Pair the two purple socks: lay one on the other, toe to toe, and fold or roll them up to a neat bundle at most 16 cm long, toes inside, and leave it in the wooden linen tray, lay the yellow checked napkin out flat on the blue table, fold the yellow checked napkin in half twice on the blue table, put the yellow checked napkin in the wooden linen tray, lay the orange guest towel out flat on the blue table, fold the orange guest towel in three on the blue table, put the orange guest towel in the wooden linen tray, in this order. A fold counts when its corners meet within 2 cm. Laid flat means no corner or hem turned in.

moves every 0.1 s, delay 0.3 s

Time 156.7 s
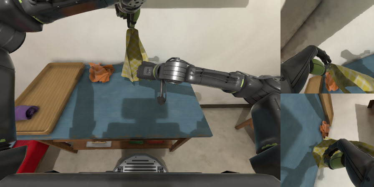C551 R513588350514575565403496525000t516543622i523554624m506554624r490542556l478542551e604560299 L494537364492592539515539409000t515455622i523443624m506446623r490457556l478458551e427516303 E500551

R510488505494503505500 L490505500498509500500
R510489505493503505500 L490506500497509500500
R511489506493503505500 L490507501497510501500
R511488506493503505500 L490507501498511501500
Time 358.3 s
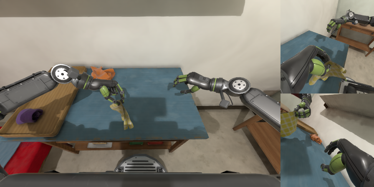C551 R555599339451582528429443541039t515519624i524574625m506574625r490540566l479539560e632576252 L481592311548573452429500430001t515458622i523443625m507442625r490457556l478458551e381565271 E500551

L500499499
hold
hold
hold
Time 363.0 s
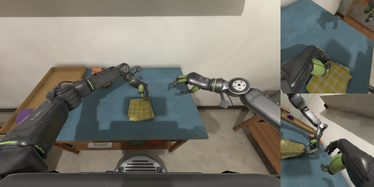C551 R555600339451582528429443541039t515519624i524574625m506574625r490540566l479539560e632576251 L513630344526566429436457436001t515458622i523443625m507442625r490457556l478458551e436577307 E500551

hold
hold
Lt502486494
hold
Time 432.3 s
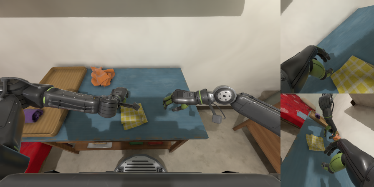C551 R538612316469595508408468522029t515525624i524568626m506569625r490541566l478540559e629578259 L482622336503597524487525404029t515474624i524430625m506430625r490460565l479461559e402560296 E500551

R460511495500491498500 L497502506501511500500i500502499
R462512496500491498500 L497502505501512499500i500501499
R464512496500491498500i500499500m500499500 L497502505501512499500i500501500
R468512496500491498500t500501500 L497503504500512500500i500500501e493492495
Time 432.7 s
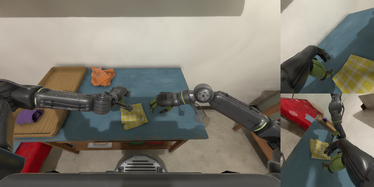C551 R520618314472596503404472508026t515526624i524568626m506568625r490541566l478540559e618588271 L481623339508597525469526409031t515476624i524430625m506430625r490460566l479461560e397559292 E500551

R473511497500491498500e475508520 L498503503500511500500i500499500
R480510498500491499500 L499503502501511499500t500495500i500502500m500502500r500500499l500500499
R486509499501491499500 L499504501501511499500t500500501i500500499m500501500r500499500l500499500
R492511499500494499500 L500508498500507500500
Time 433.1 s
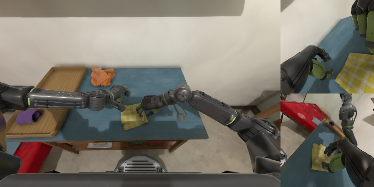C551 R506623312475597498403475495025t515527624i524567626m506567625r490541566l478540559e606594281 L480624341513596523453526416031t515476624i524431626m506430625r490460566l479461560e394555290 E500551

R496511499 L501508497t500502500i500499500
R499510499 L501509496
R500508499 L501508496r500501500l500501500
R502505500 L501506495
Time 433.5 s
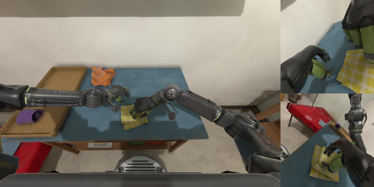C551 R502628312476597496404476486025t515527624i524567626m506567625r490541566l478540559e601596284 L480627341516596522445527421029t515475625i524431625m506431625r490459566l479460560e393557288 E500551

R504502500 L501503494
R506501500 L501502493
R507501500 L501502493
R508502501 L501501493
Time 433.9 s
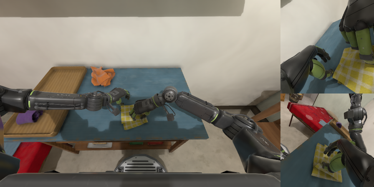C551 R502631312476597496404476486025t515527624i524567626m506567625r490541566l478540559e601597283 L480631339516596522445527421030t515476624i524430625m506431625r490460566l478461560e393559288 E500551

R507502501 L501502492
R506503500 L501502492
R506503500 L501502492
R506503500 L501502493
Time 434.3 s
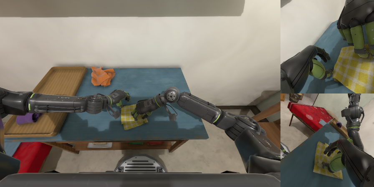C551 R505632313476597496404476487025t515527624i524567626m506567625r490541566l478540559e603596281 L480632337516596522445527421030t515476624i524430625m506431625r490460566l478461560e392561287 E500551

R505502500 L501502493
R504502500 L501501494
R504501500 L501501495
hold
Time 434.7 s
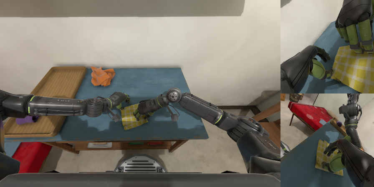C551 R507634313476597496404476487025t515527624i524567626m506567625r490541566l478540559e604596280 L481633334516596522445527421030t515476624i524430625m506431625r490460566l478461560e392563286 E500551

L500499498
R501495499 L499494499e499494501
R501490500 L498490500
R502485501 L498486501
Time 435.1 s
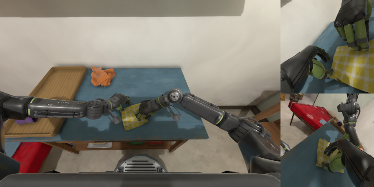C551 R508634313476597496404476487025t515527624i524567626m506567625r490541566l478540559e604596280 L481634332516596522445527421030t515476624i524430625m506431625r490460566l478461560e391563286 E500551

R503483501 L497483502
R503483501 L496483502
R503484501 L496483501
R503486501 L497486501
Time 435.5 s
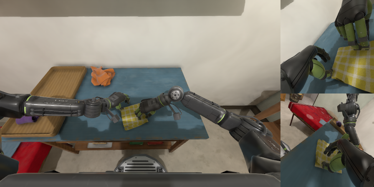C551 R509629314476597496404476487025t515527624i524567626m506567625r490541566l478540559e605594281 L480629333516596522445527421030t515476624i524430625m506431625r490460566l478461560e390559285 E500551

R502488501 L498489501
R501493500 L499493500
hold
hold
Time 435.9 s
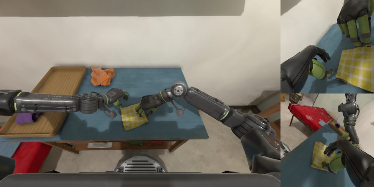C551 R510623315476597496404476487025t515527624i524567626m506567625r490541566l478540559e606592282 L478622334516596522445527421030t515476624i524430625m506431625r490460566l478461560e388555284 E500551

hold
hold
hold
R501499500
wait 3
L495497493502502498500t500501500i500499500m500499500
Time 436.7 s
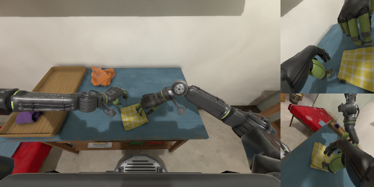C551 R510622315476597496404476487025t515527624i524567626m506567625r490541566l478540559e606592282 L478622334516596522445527421030t515476624i524430625m506431625r490460566l478461560e388554284 E500551

L490494488504504497500t500502500i500498500m500497500e484499480
R500499498 L485492484504505497500
R499500499 L482492482504505496500t500503500i500498500m500497500
R493500503 L480492480504505496500t500502500m500499500
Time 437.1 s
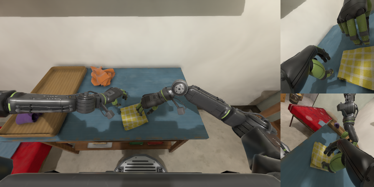C551 R510623315476597496404476487025t515527624i524567626m506567625r490541566l478540559e606592282 L475621331520595525443532424033t515477624i524429625m506429625r490460566l478461560e385555280 E500551

R485500507 L479490479504505496500t500502500i500498500m500498500
R478500510 L479489478504505496500
R473500512 L479489477503505497500t500502500i500498500m500498500
R470500514 L480490476503505497500
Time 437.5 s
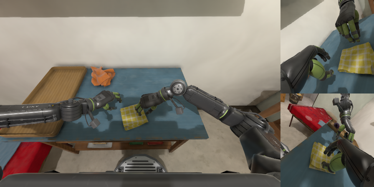C551 R507623317476597496404476487025t515527624i524567626m506567625r490541566l478540559e603593284 L468618324526592529440539430036t515479624i524428625m506427625r490460566l478461560e376554264 E500551

R469501515 L481490476504505496500t500503500i500498500m500498500
R468501515 L483492476504505496500t500502500
R469501514 L486493476504505496500t500502500i500498500m500498500
R472501513 L490496478503505497500
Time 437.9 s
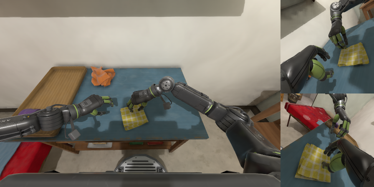C551 R494624323476597496404476486025t515527624i524567626m506567625r490541566l478540559e591594292 L459613314533589532437546437041t515481624i524425625m506425625r490460566l478461560e371552244 E500551

R475501512e476496512 L494497480503504497500
R477501511 L497499481503504496500e505516465
R479501509 L499502479503504495500
R483502507 L501504477504505494500e508517468
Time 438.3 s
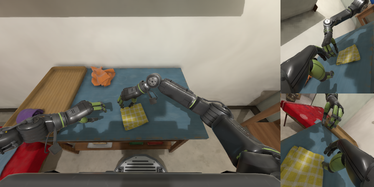C551 R480625329476597496404476486025t515527624i524567626m506567625r490541566l478540559e579593298 L455611304540585534435553445044t515483624i524424625m506423625r490460566l478461560e371553227 E500551

R488503505 L501506475504505494500e506506475
R494505503 L500507475504505494500e504497484
R499508500 L500508475504505494500e501490494
R501510498 L500510476504505495500e497485504
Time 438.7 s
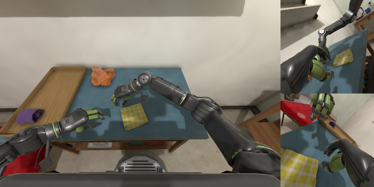C551 R473626333476597496404476486025t515527624i524567626m506567625r490541566l478540559e571592300 L455613294550579536437561453044t515483624i524424625m506423625r490460566l478461560e375559214 E500551

R502511498 L500512478504505495500e495485515
R502509497 L500513480504505495500
R502505496 L499513481504505494500
R502503495 L500514484503505494500
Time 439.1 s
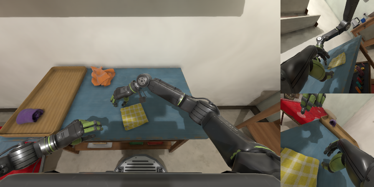C551 R473630332476597496404476487025t515527624i524567626m506567625r490541566l478540559e570594299 L455617285558573536439568460044t515483624i524423625m506423625r490460566l478461560e374554214 E500551

R502501494 L500513488504504495500
R502501494 L502514491503504496500
R502502495 L504516492502503497500
R502502495 L507518494501503498500e502514534
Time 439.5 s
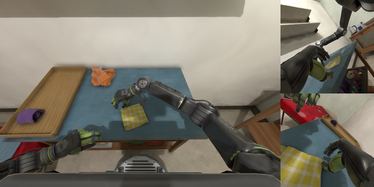C551 R474633330476597496404476486025t515527624i524567626m506567625r490541566l478540559e571596298 L454624278567565537443576469044t515483624i524423625m506423625r490460566l478461560e371552228 E500551

R502502495 L509519495501503498500
R502502495 L511520495502503497500e506522530
R502501496 L512520495502502497500
R502501496 L511518496501502498500e508522518
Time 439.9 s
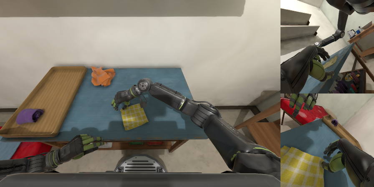C551 R474633328476597496404476487025t515527624i524567626m506567625r490541566l478540559e572596297 L457630276571561535445579472044t515483624i524423625m506423625r490460566l478461560e372557244 E500551

R501500496 L509514498501502498500
L506509498501502499500e504513504
hold
L501499499500500500500
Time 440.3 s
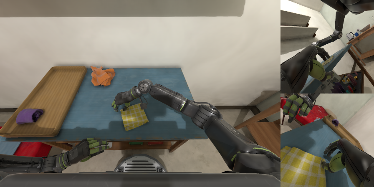C551 R475634327476597496404476487024t515527624i524567626m506567625r490541566l478540559e573597296 L462639274575557534448582476044t515483624i524423625m506423625r490460566l478461560e375567253 E500551

L501498499
hold
R500499498
R499499495
R497499492
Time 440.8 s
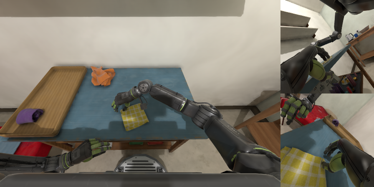C551 R475634327476597496404476487024t515527624i524567626m506567625r490541566l478540559e573597296 L462639274575557533448582477044t515483624i524423625m506423625r490460566l478461560e376568253 E500551

R496499491
R495499490
R495499489
R495499488
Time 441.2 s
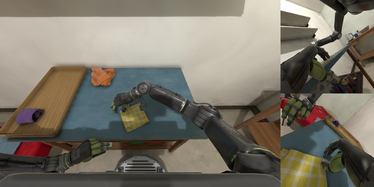C551 R473634324476597496404476486024t515527624i524567626m506567625r490541566l478540559e573598296 L462639274575557533448582476044t515483624i524423625m506423625r490460566l478461560e376568253 E500551

R494499487
R494499487
R494499487
R494500487
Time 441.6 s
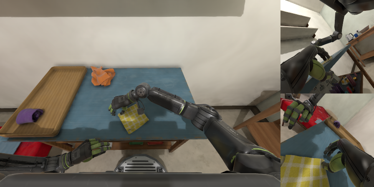C551 R470634319476597496404476487024t515527624i524567626m506567625r490541566l478540559e572599295 L462639274575557533448582476044t515483624i524423625m506423625r490460566l478461560e376568253 E500551

R493499487
R494499487
R494499487
R494499488
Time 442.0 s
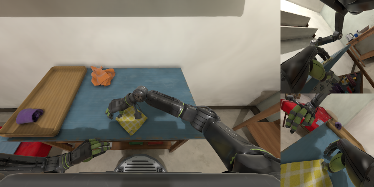C551 R468634314476597496404476487024t515527624i524567626m506567625r490541566l478540559e571600294 L462639274575557533448582476044t515483624i524423625m506423625r490460566l478461560e376568253 E500551

R495499489
R496499489
R496499490
R496500491
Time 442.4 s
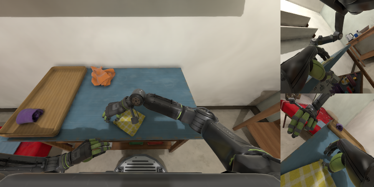C551 R465634309476597496404476487024t515527624i524567626m506567625r490541566l478540559e570601293 L462639274575557533448582476044t515483624i524423625m506423625r490460566l478461560e376568253 E500551

R497499493
R498499495
hold
hold
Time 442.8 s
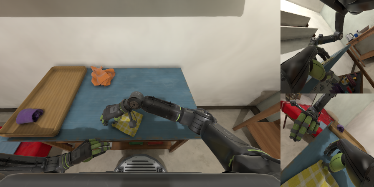C551 R463634305476597496404476487024t515527624i524567626m506567625r490541566l478540559e569602293 L462639274575557533448582476044t515483624i524423625m506423625r490460566l478461560e376568253 E500551

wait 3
R502499500
hold
hold
R501499500 L500498500
R501495500 L498492500499500502500
